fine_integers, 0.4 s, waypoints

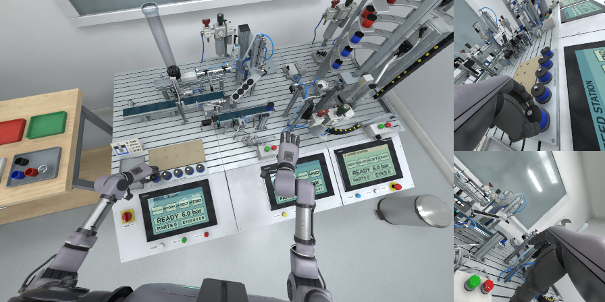R 523 -217 210, 56 -21 -80, 82 -2 57, 96, tips 15 -12 123, 26 105 124, 5 106 125, -16 106 122, -40 102 103. L 349 414 51, 2 -2 -100, -81 59 -3, 31, tips 15 -22 124, 22 -69 125, 5 -68 125, -12 -43 56, -28 -40 51. Base. Camera 216 6 886, 36 4 -93, 11 -99 0
52316,-21668,21034,18731,17225,3802,9600,1502,-1196,12309,2592,10542,12444,500,10619,12530,-1610,10619,12174,-3972,10203,10318,34852,41373,5060,-14252,27864,-367,3123,1479,-2247,12414,2245,-6899,12514,500,-6842,12485,-1177,-4284,5573,-2778,-4033,5097,0,0,0

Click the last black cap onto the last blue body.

52331,-21672,21047,18731,17222,3802,9600,1500,-1194,12310,2591,10539,12445,500,10616,12531,-1610,10615,12175,-3972,10200,10320,34852,41372,5260,-14240,27869,-369,1616,1618,-3718,12109,2147,-6131,12339,500,-6301,12318,-1176,-4288,5565,-2756,-4041,5154,-8,22,-1
